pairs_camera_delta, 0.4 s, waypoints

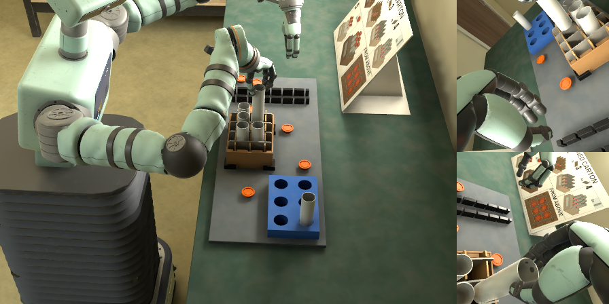R 75 -155 1535, 2 73 68, 75 -46 47, 24, tips 14 21 105, 18 60 106, 4 56 106. L 167 -274 1712, 1 73 68, -20 -67 72, 12, tips 12 -27 104, 20 -52 105, 5 -52 105. Base. Camera 1146, -2 -73 -68

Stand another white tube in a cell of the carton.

R: position x=+0 y=+6 z=+5 rotation rx=+0.2 ry=-0.3 rz=+0.2 grip=-15 thumb thumb_x=+0 thumb_y=+9 thumb_z=-2 index index_x=+0 index_y=-2 index_z=+0 middle middle_x=+0 middle_y=-5 middle_z=-2 | L: position x=+1 y=+0 z=+1 rotation rx=+0.1 ry=+0.0 rz=+0.0 grip=+1 thumb thumb_x=+0 thumb_y=+0 thumb_z=+0 index index_x=+0 index_y=-1 index_z=+0 middle middle_x=+0 middle_y=+0 middle_z=+0 | base forward=+0 left=+0 turn_left=+0.0
